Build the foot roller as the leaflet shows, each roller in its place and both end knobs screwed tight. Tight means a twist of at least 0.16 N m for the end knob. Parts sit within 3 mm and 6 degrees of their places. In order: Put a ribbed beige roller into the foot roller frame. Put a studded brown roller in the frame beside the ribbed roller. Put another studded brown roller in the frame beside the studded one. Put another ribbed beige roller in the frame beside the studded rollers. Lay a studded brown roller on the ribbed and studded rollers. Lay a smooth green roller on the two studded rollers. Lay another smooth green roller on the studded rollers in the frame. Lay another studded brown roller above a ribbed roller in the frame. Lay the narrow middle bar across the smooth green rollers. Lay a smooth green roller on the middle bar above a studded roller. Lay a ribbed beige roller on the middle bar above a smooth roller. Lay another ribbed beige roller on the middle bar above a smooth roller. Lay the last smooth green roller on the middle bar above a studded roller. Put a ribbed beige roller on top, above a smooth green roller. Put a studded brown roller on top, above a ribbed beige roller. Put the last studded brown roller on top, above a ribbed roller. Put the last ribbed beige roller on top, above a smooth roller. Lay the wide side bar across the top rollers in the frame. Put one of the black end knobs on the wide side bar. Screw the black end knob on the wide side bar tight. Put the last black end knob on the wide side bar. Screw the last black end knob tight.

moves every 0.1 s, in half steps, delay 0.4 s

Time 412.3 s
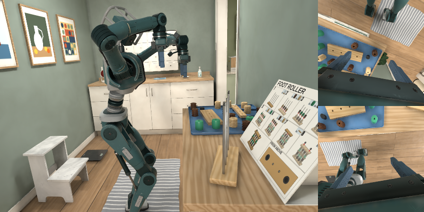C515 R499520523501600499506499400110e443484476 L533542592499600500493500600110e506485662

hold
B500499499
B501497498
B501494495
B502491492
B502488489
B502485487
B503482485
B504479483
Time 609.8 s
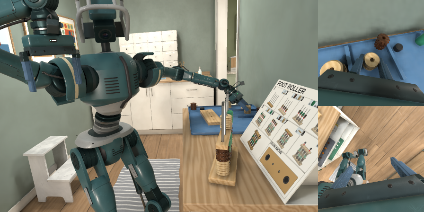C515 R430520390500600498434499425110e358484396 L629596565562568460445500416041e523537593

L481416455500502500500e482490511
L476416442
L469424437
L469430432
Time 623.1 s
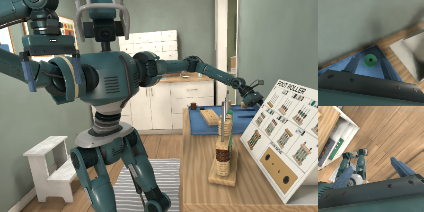C515 R430520390500600498434499425110e358484396 L628588504551568447428500431060e545524575

L504514495
L503510500
L503504500
hold
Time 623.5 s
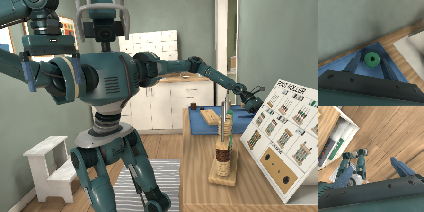C515 R430520390500600498434499425110e358484396 L630595502551568447428500431060e547524571

hold
L500500500500500500460
L500500500500500500460
L500500500500500500460
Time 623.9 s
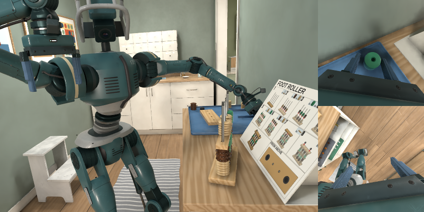C515 R430520390500600498434499425110e358484396 L630596502551568447428500431060e548525570

L500500500500500500460
L500500500500500500490
L500500500500500500490
L500500500500500500490
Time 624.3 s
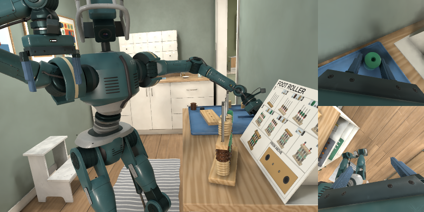C515 R430520390500600498434499425110e358484396 L630596502551568447428500431042e548525570

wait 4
L498486499
L497470500
L493448499
L485432495
L472416492500498500500
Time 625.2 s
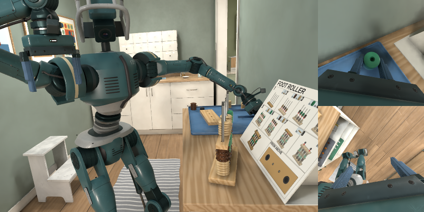C515 R430520390500600498434499425110e358484396 L630596502551568447428500431041e548525570

L461408490500496500500
L453408484500494500500
L447414479500494500500
L443418475500494500500
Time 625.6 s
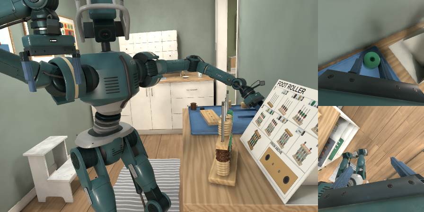C515 R430520390500600498434499425110e358484396 L627582501551568447428500430041e544522576

L437422472500494500500
L431424473499494502500
L430426472499494502500
L428430467502492501500
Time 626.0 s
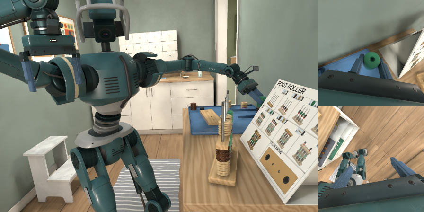C515 R430520390500600498434499425110e358484396 L616564498554568450432500427041e538523582

L427438459502492501500
L428444452500490500500
L429446448500490500500
L432450444500490500500
